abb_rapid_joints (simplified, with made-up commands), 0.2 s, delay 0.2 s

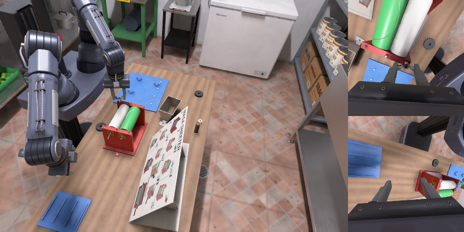R joints 10 35 -56 76 23 90 -83, 354 -492 205, -15 40 -91, -31 85 42, 72. L joints -72 50 -35 98 15 54 146, 351 -98 170, 0 0 -100, -93 -37 0, 39. Torso joints 546. Base. Camera 766 -819 933, -13 67 -73, 96 27 8
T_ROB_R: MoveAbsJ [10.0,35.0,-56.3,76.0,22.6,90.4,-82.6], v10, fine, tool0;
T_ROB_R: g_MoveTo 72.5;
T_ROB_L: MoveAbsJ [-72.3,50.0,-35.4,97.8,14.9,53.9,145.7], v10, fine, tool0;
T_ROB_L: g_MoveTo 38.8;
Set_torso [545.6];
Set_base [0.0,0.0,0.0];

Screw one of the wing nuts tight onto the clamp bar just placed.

T_ROB_L: MoveAbsJ [-72.2,50.2,-35.3,98.2,15.0,53.4,145.6], v20, fine, tool0;
T_ROB_L: g_MoveTo 28.9;
